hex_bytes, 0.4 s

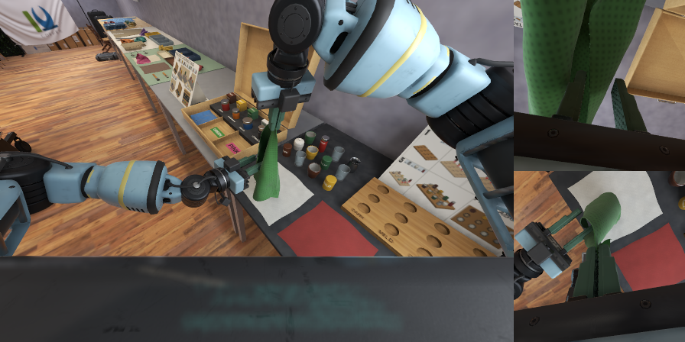R 43 238 361, -6 98 21, 95 -1 30, 2. L -2 393 384, 75 15 65, -66 0 75, 30. Base. Head 0 49. Camera 1437, 0 75 66, 100 0 0

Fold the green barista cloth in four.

800800800800800800FFC8337F88087578007E7C70800800800800800
